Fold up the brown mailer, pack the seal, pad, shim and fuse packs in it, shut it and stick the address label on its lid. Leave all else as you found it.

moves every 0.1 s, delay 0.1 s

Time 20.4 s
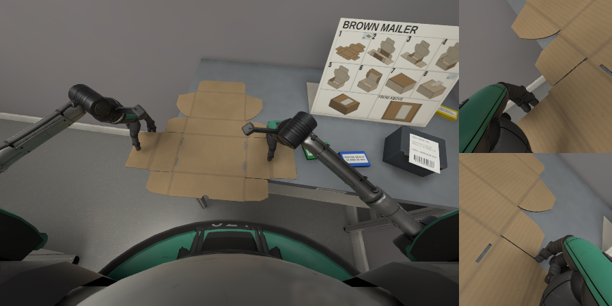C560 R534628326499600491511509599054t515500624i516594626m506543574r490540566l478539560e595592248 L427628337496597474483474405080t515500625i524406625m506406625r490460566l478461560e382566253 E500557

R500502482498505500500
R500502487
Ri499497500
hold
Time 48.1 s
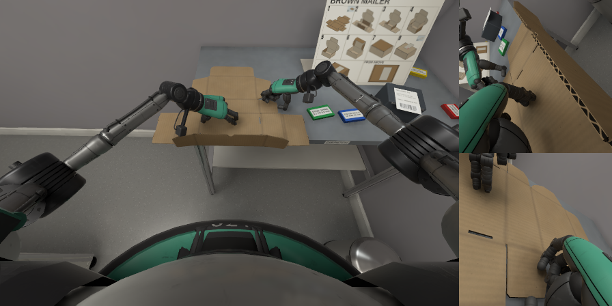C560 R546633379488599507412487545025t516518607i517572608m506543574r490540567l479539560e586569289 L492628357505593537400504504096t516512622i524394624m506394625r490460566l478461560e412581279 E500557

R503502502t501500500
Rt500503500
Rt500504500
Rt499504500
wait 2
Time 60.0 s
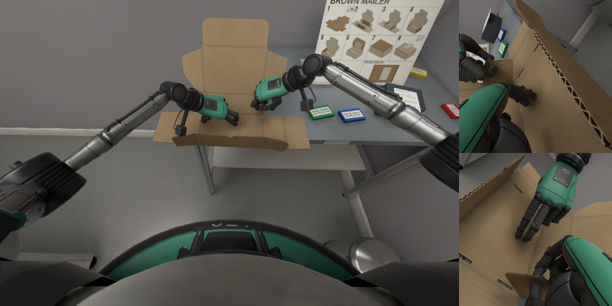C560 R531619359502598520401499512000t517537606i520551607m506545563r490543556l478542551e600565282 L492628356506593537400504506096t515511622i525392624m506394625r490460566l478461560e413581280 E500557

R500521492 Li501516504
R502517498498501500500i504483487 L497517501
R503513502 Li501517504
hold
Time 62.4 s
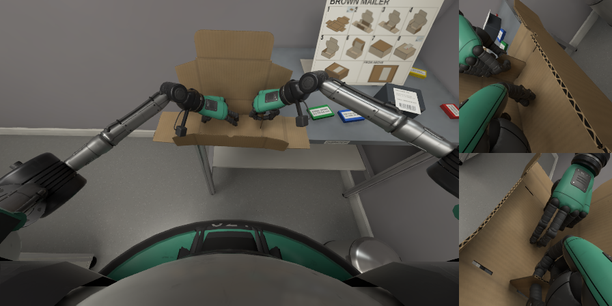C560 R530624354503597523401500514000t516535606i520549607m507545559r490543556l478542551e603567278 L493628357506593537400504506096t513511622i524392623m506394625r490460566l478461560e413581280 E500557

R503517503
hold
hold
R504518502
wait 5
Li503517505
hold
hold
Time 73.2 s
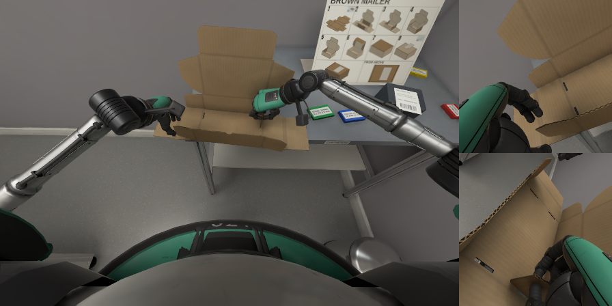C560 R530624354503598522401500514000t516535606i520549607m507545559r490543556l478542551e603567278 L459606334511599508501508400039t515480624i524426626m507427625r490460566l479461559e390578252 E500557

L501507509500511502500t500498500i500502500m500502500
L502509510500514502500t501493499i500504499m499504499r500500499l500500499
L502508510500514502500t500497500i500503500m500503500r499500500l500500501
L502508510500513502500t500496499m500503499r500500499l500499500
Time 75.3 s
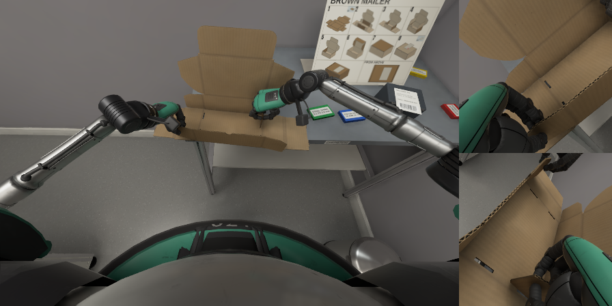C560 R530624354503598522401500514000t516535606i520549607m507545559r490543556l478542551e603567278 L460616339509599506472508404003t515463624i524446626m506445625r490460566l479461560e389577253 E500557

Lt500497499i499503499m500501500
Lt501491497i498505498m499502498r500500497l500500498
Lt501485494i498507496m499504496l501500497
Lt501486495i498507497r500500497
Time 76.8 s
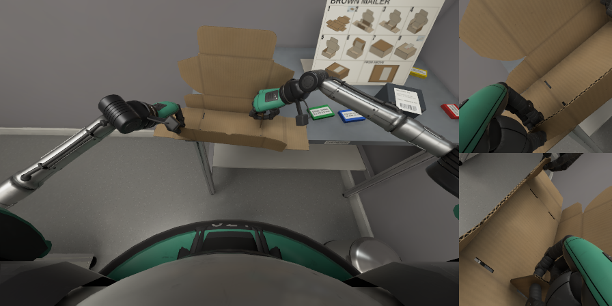C560 R530624354503598522401500514000t516535606i520549607m507545559r490543556l478542551e603567278 L460616339509599506472508404000t515461624i524448626m506447625r490459557l479459552e389577253 E500557

Lr500499499
L501501504500504500500
L502501507500510501500
L503501509500515503500
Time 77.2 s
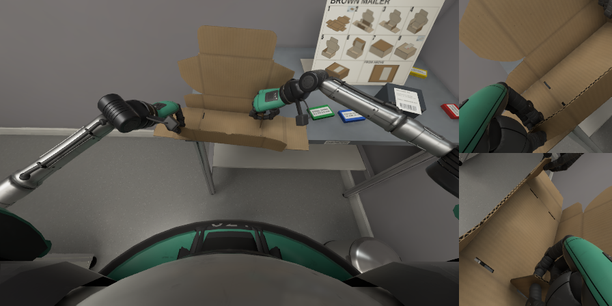C560 R530624354503598522401500514000t516535606i520549607m507545559r490543556l478542551e603567278 L460616339509599506468508406000t515461624i524448626m506447625r490458556l478459551e389576253 E500557

L504500509501517503500
L505500509501517503500
L505500509501517503500
L505500509501518503500
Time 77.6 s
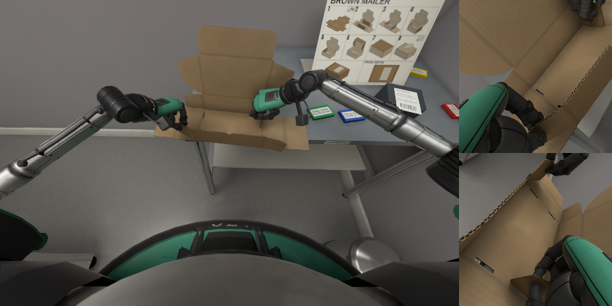C560 R530624354503598522401500514000t516535606i520549607m507545559r490543556l478542551e603567278 L461616342506600505447508416000t515461624i524448626m506448625r490458556l478459551e388574257 E500557

L506500508501518503500
L507500508501518502500
L507501507501518502500
L507501507501518503500
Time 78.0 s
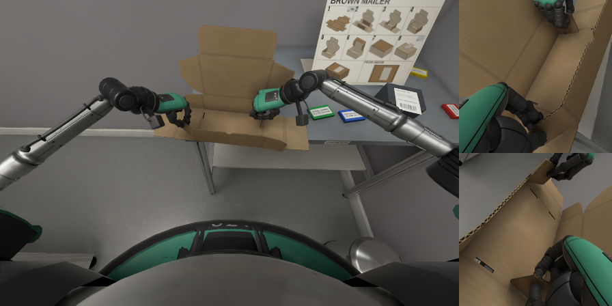C560 R530624354503598522401500514000t516535606i520549607m507545559r490543556l478542551e603567278 L463616344504600506427507432000t515461624i524448626m506448625r490458556l478459551e389573261 E500557

L508501507501518503500
L508500507501518503500
L507501507501518503500
L508501506501518502500
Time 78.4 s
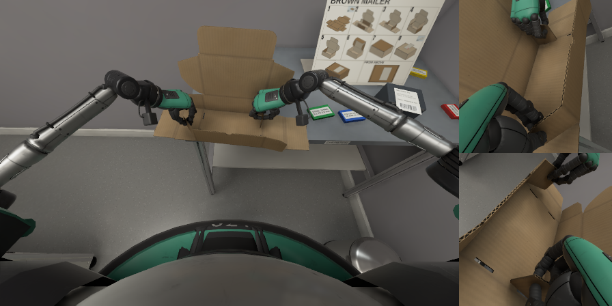C560 R530624354504598522401500514000t516535606i520549607m507545559r490543556l478542551e603567278 L466615346501600508412505453000t515461624i524448626m506448625r490458556l478459551e392573267 E500557

L508501505502518502500
L508501503503518502500
L508501503503518502500
L508501503503518502500
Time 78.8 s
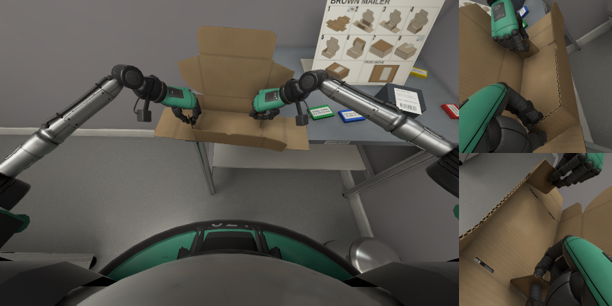C560 R530624354504598522401500514000t516535606i520549607m507545559r490543556l478542551e603567278 L469615347501599511403504478000t515461624i524448626m506448625r490458556l478459551e396573272 E500557

L508501503503518503500
L509502503503518502500m500504498r500499499
L509501503503518502500
L507501503502514502500
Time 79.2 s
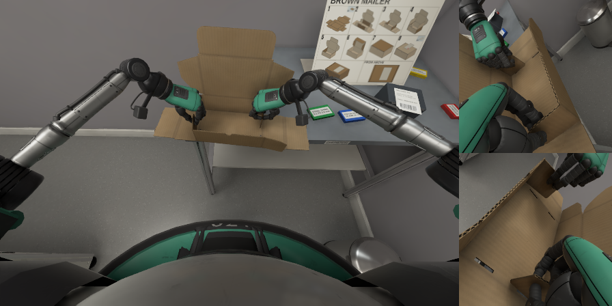C560 R530624354504598522401500514000t516535606i520549607m507545559r490543556l478542551e603567278 L472615347502599516400501504000t515461624i524448626m507448625r490457556l478459551e400573276 E500557

L504501503501507501500
hold
hold
L502502502501506501500
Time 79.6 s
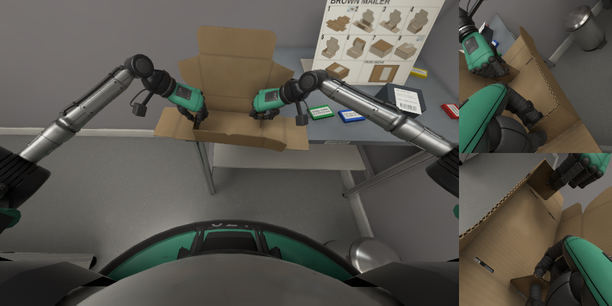C560 R530624354504598522401500514000t516535606i520549607m507545559r490543556l478542551e603567278 L474615347502598517401500513000t516461624i524448626m507448625r490457556l478459551e402573278 E500557

L505502501502512502500
L507501500503515503500
L508501500503515502500
L507502500503515502500
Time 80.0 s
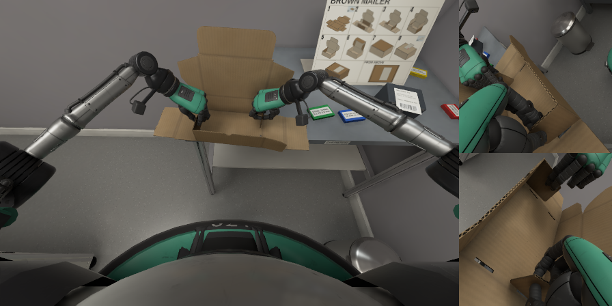C560 R530624354504598522401500514000t516535606i520549607m507545559r490543556l478542551e603567278 L475615347503598520404497529000t516461624i524448626m507448625r490457556l478459551e404573280 E500557

L506502500503515502500
L507502500503515503500e506495509
L507502500503515503500
L506502500503515502500
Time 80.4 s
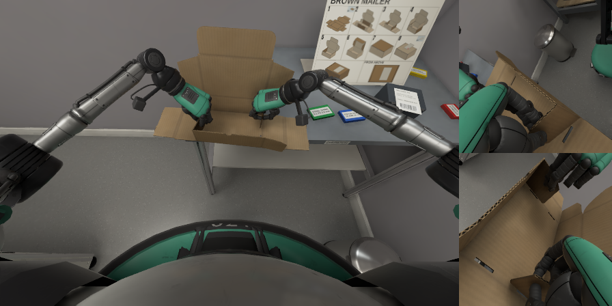C560 R530624354504598522401501514000t516535606i520549607m507545559r490543556l478542551e603567278 L478615346505597524412493546000t516461624i524448626m507448625r490457556l478459551e406572283 E500557

L505501499502515501500
L505501499502514501500
L505502498503514501500
L505502498503514501500t500486495m499503499
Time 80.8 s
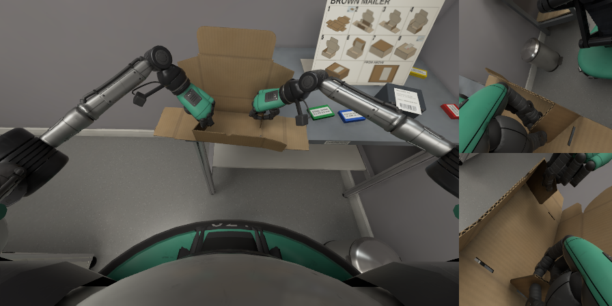C560 R530624354504598522401500514000t516535606i520549607m507545559r490543556l478542551e603567278 L480616344508596527425488565000t516461624i524448626m507448625r490457556l478459551e409571286 E500557

L505502498503514501500
L504502499502514501500
L504502498502514500500
L504502498501515500500
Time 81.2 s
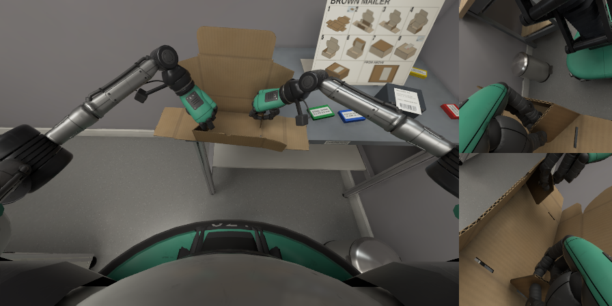C560 R530624354504598522401500514000t516535606i520549607m507545559r490543556l478542551e603567278 L481616343513595529439485578000t516461624i524448626m506448625r490457556l478459551e411571288 E500557

L503502498501513501500
L501501502500501501500
L498501507498488500500
L496501509497482499500
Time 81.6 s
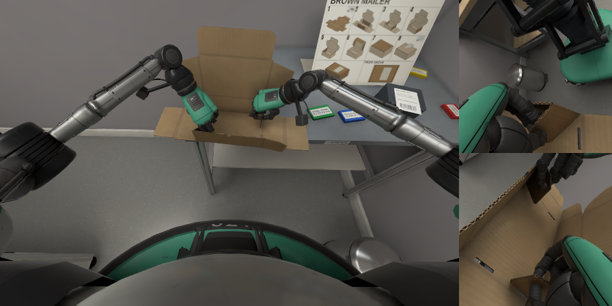C560 R530624354504598522401500514000t516535606i520549607m507545559r490543556l478542551e602567278 L482616341515595528446484583000t516461624i524448626m506449625r490457556l478459551e412570289 E500557

L496501509496481499500
L496501509496480499500
L496501509496480499500
L495501508497482499500
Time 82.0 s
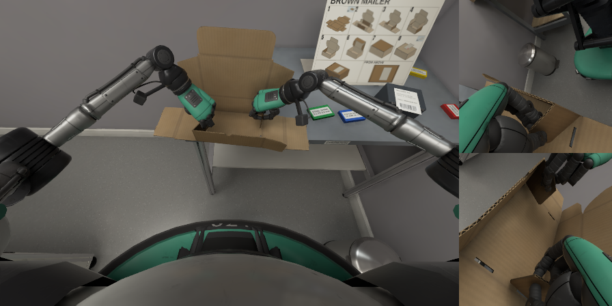C560 R530624354504598522401500514000t516535606i520549607m507545559r490543556l478542551e603567278 L480616344509596526425489565000t516461624i524448626m506449625r490457556l478459551e410571286 E500557

L495501507497483498500
L495501506497483498500
L494501505496483498500
L494501505496483498500e490499493
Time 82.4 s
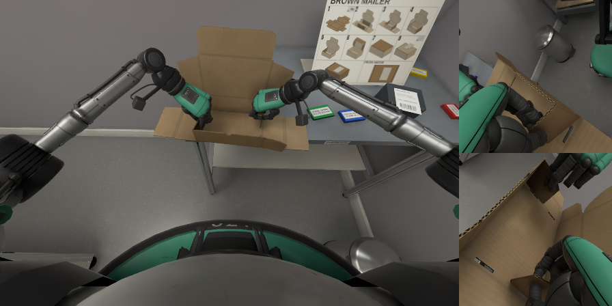C560 R530624354504598522401500514000t516535606i520549607m507545559r490543556l478542551e603567278 L477615346505597524411493545000t515461624i524448626m506448625r490457556l478459551e407572283 E500557

L494501506496484498500
L495501506497484498500
L495501506497484498500
L497501504498490499500
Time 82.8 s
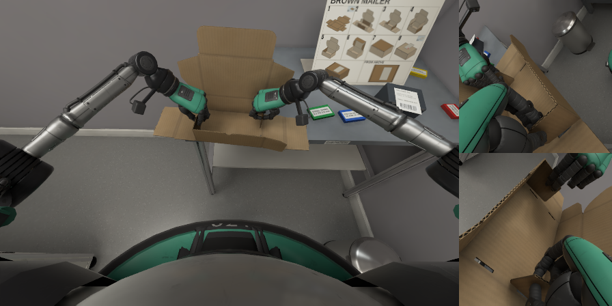C560 R530623354504598522401500514000t516535606i520549607m507545559r490543556l478542551e603567278 L475615347502598519403498523000t515461624i524448626m506448625r490457556l478459551e403572281 E500557

L499501503
hold
L501502503499500500500
Lt499486495i498510496m500502499
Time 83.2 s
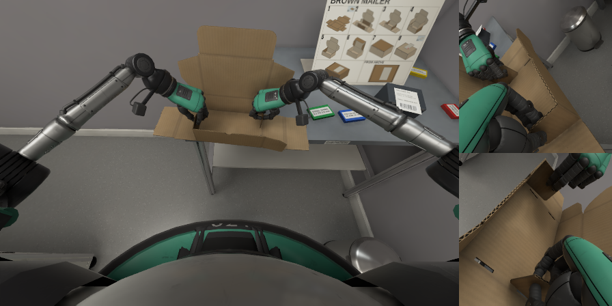C560 R530623354503598522401500514000t516535606i520549607m507545559r490543556l478542551e603567278 L474615347502598518401499517000t515461624i524448626m506448625r490457556l478459551e402572279 E500557

L501501502
Lt499489496i498507497
Lt500496499i499502499m500501500
Lt500501500i499499500m500499500
Lt500501500i499499500m500499500
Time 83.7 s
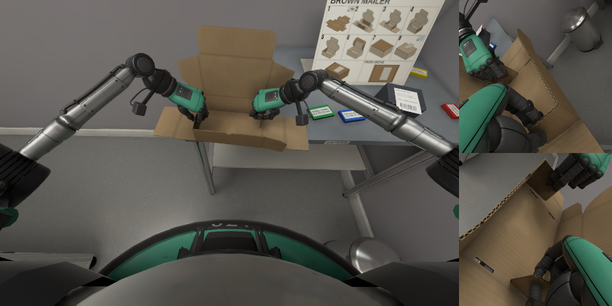C560 R530623354503598522401500514000t516535606i520549607m507545559r490543556l478542551e603567278 L474615347502598518401499517000t515462624i524447626m506448625r490457556l478459551e402572279 E500557

Lt500502500i500498500m500498500
Lt500502500i500498500m500497500
Lt500505500i500493500m500493500r500501501l500501501
Lt500510500i500488500m500488500r500501502l500501504
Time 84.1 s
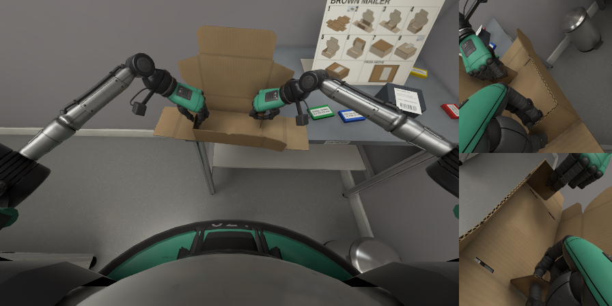C560 R530623354503598522401500514000t516535606i520549607m507545559r490543556l478542551e603567278 L474615347502598518401499517004t515464625i524445626m506446625r490457556l478459551e402572279 E500557

Lt500511499i500488499m500488500r500502506l500501503
Lr500501504l501502504
Lt500504500r500503504l501502503
Lr500502503l501501503
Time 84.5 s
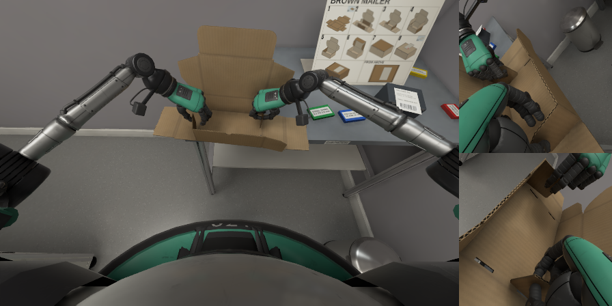C560 R530623354503598522401500514000t516535606i520549607m507545559r490543556l478542551e603567278 L474615347502598518401499517028t515475624i524433625m506433625r490459561l478460555e402572279 E500557

L501498503t500503500i500497500m500497500r500501503
L501483503t500507500i500493500m500493500l500500502
L500469503500499500500t500503500i500497500m500496500
L495475504498493500500t500507500i500494500m500493500r500499501
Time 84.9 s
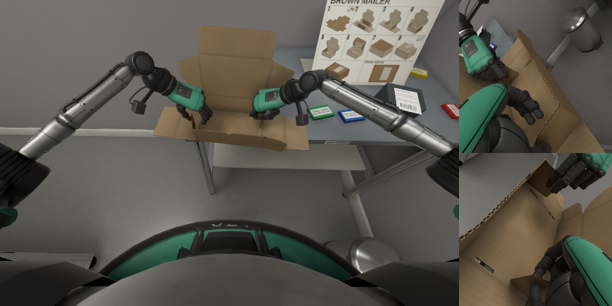C560 R530623354503598522401500514000t516535606i520549607m507545559r490543556l478542551e603567278 L474613347502598518401499517036t515480624i524428625m506429625r490461564l479461558e402572280 E500557

L490491504496486499500t500510500i500490500m500490500r500499501l500499501
L487501505494482498500t500514500i500486500m500487500r500499501
L486502506494482498500t500508500
L487502506495482498500m500495500
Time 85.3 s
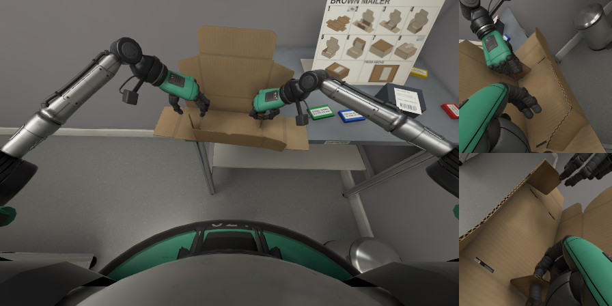C560 R530623354503598522401500514000t516535606i520549607m507545559r490543556l478542551e603567278 L470606348501599514400501500059t515491624i524417625m506417625r490460565l478461560e398569278 E500557

L487502506495482498500
L487502505495482498500
L487503506495482498500
L488504506495482498500
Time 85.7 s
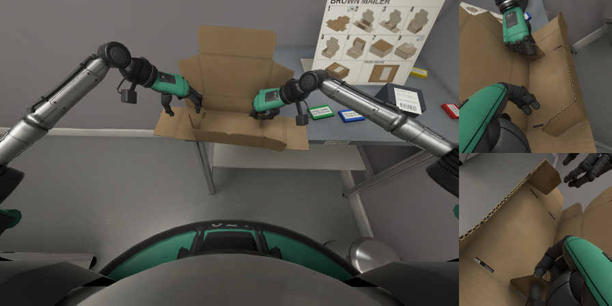C560 R530623354503598522401500514000t516535606i520549607m507545559r490543556l478542551e603567278 L464606349501600507403503475067t515494624i524412625m506412625r490460566l478461560e395569274 E500557

L488505507494482499500
L488506508494482499500
L489508509495482498500
L490509509495482498500
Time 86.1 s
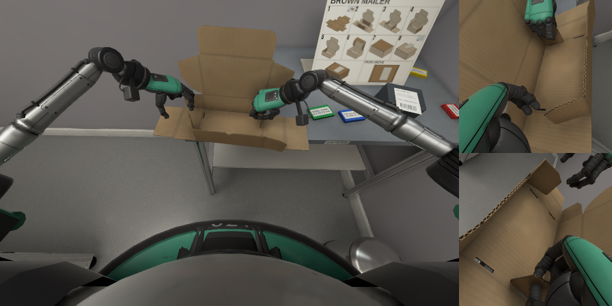C560 R530623354503598522401500514000t516535606i520549607m507545559r490543556l478542551e603567278 L459608351503600499413502450067t515494624i524412625m506412625r490460566l478461560e392569271 E500557

L491509509495482498500
L492510510495482499500
L492510510495482499500e498499499
L493511510495482498500
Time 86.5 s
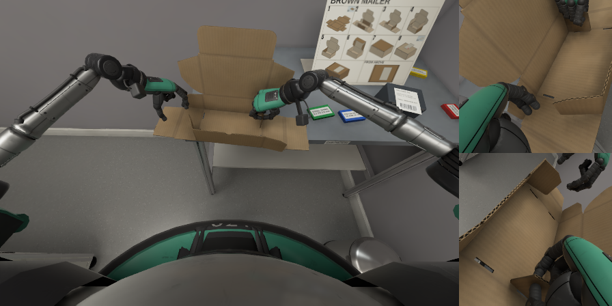C560 R530623354503598522401500514000t516535606i520549607m507545559r490543556l478542551e603567278 L455611354507600493429500429067t515494624i524412625m506412625r490460566l478461560e392569270 E500557

L492511510495482498500
L493511509495482498500
L493510510495482499500
L493511510495482499500
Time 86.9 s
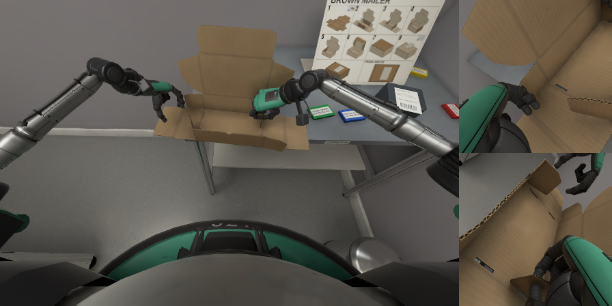C560 R530623354503598522401500514000t516535606i520549607m507545559r490543556l478542551e603567277 L452615356512599488450496414067t515494624i524412625m506412625r490460566l478461560e391569269 E500557

L494511513495484499500
L498507528497490499500
L506503543
L522500539500499500500
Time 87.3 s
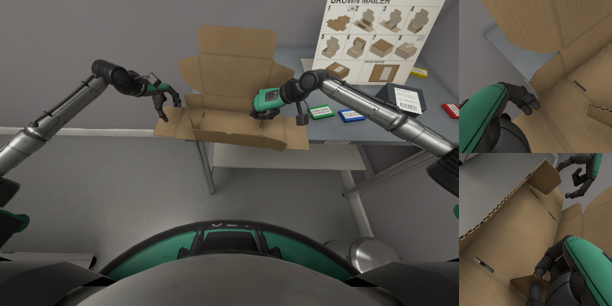C560 R530623354504598522401500514000t516535606i520549607m507545559r490543556l478542551e603567278 L450619362517597485469491405067t515494624i524412625m506412625r490460566l478461560e395571272 E500557

L534500525
L527500512
hold
hold
